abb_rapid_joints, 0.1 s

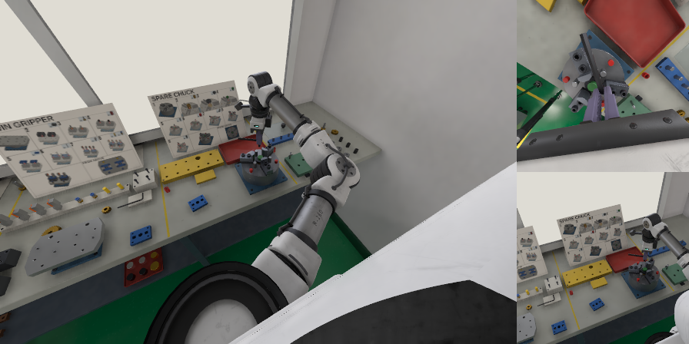R joints 68 85 -72 81 82 -107 -41, 752 -287 1024, 0 0 -100, 79 -61 0, 7. Torso joints 685. Base. Head -26 49. Camera 240 -34 1474, 60 -29 -75, -44 -90 0
MoveAbsJ [68.0,85.4,-72.0,81.3,82.3,-106.8,-41.0], vmax, fine, tool0;
g_MoveTo 7.3;
Set_torso [684.5];
Set_base [0.0,0.0,0.0];
Set_head [-25.8,48.6];

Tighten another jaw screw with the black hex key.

MoveAbsJ [68.2,85.5,-72.1,80.7,82.2,-106.7,-51.5], vmax, fine, tool0;
g_MoveTo 0.0;
